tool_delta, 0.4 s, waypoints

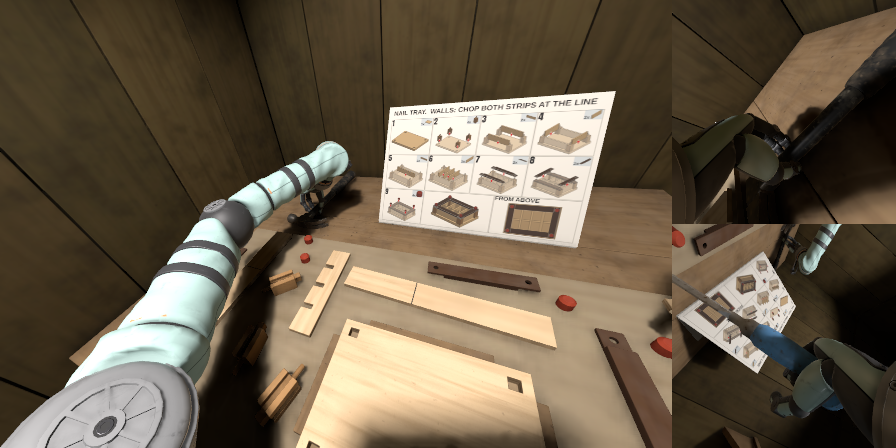R 412 146 181, 70 19 69, -68 -15 72, 0, tips 8 22 101, 16 29 63, 5 29 58. L -122 382 611, 0 100 -1, 87 0 -50, 14, tips 14 -26 104, 20 -52 105, 4 -53 105. Base. Head 37 25. Camera 401, -9 59 80, 99 15 0

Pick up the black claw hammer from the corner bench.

R500500499500501500500t500500500i500501497m500503497 L499487494501501528486t503472487i497517492m500510495 B500500499 E499500
